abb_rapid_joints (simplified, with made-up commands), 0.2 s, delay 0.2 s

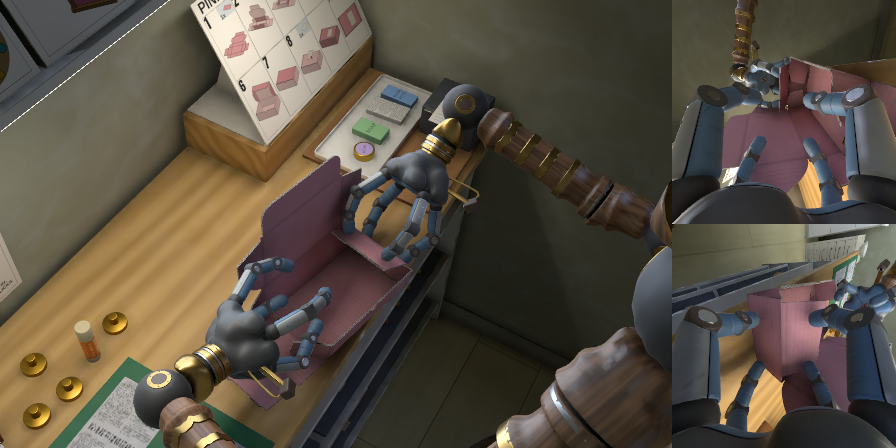R joints -57 -6 60 106 56 -93 -30, 547 -83 870, 13 78 -62, 77 31 55, 99, tips 0 -60 179, 60 -1 179, 0 59 179, -59 0 179. L joints 65 42 -96 75 127 -79 -57, 577 124 914, -17 -97 -17, -70 24 -68, 87, tips 0 50 177, 56 0 179, 0 -56 179, -60 0 178. Torso joints 459. Base. Camera 171 737 1983, 32 -56 -77, -85 -53 4
T_ROB_R: MoveAbsJ [-56.5,-5.6,60.3,106.5,56.4,-93.0,-30.0], v10, fine, tool0;
T_ROB_R: g_MoveTo 99.4;
T_ROB_R: Set_thumb [0.0,-59.5,178.7];
T_ROB_R: Set_index [59.7,-0.5,178.7];
T_ROB_R: Set_middle [-0.2,59.4,179.1];
T_ROB_R: Set_ring [-59.4,-0.1,178.8];
T_ROB_L: MoveAbsJ [65.1,42.5,-96.1,74.6,126.7,-79.0,-57.3], v10, fine, tool0;
T_ROB_L: g_MoveTo 86.7;
T_ROB_L: Set_thumb [0.0,50.5,177.3];
T_ROB_L: Set_index [55.8,0.2,178.9];
T_ROB_L: Set_middle [-0.2,-55.8,178.9];
T_ROB_L: Set_ring [-60.3,-0.2,178.4];
Set_torso [458.7];
Set_base [0.0,0.0,0.0];

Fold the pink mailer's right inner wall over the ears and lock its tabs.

T_ROB_R: MoveAbsJ [-58.7,-2.5,59.3,109.6,43.4,-97.6,-26.1], v80, fine, tool0;
T_ROB_R: g_MoveTo 70.7;
T_ROB_R: Set_thumb [0.0,-45.1,175.6];
T_ROB_R: Set_index [39.2,0.1,173.6];
T_ROB_R: Set_middle [-0.2,38.5,173.9];
T_ROB_R: Set_ring [-38.4,0.0,173.7];
T_ROB_L: MoveAbsJ [65.2,41.9,-96.0,74.2,126.8,-79.1,-58.2], v20, fine, tool0;
T_ROB_L: g_MoveTo 93.6;
T_ROB_L: Set_thumb [0.0,56.2,178.4];
T_ROB_L: Set_index [56.6,0.2,178.9];
T_ROB_L: Set_middle [-0.2,-56.6,178.9];
T_ROB_L: Set_ring [-59.9,-0.1,178.9];
Set_base [0.0,-0.1,0.0];
